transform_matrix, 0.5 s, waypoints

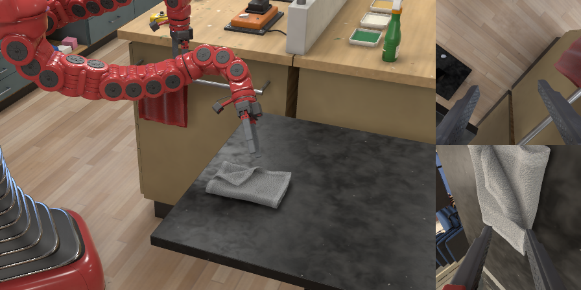R 644 -572 820, -11 -74 -66, 56 50 -66, 44. L 592 -106 891, 0 0 -100, 0 100 0, 80. Camera -1 -1878 1702, 33 80 -51, 93 -38 0
right matrix: -0.818 0.564 -0.113 0.644 0.448 0.501 -0.740 -0.572 -0.361 -0.656 -0.663 0.820; gripper: 0.044
left matrix: -1.000 -0.001 -0.004 0.592 -0.001 1.000 0.003 -0.106 0.004 0.003 -1.000 0.891; gripper: 0.080

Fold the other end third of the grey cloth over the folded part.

right matrix: -0.746 0.661 0.077 0.648 0.509 0.641 -0.574 -0.545 -0.429 -0.389 -0.815 0.894; gripper: 0.074
left matrix: -1.000 -0.001 -0.005 0.592 -0.001 1.000 0.003 -0.106 0.005 0.003 -1.000 0.891
